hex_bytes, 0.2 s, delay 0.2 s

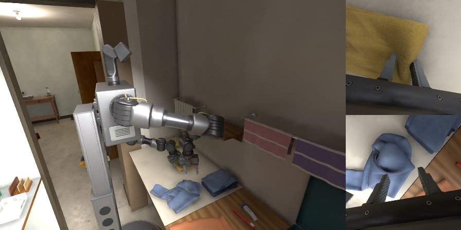R 85 692 893, 15 98 8, 96 -13 -24, 60. L -3 856 1187, 21 97 11, -87 24 -42, 31. Base. Camera 874, -2 33 94, 100 5 0

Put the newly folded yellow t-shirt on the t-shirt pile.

80080080080080080074E8037E28098877FF801DD7800800800
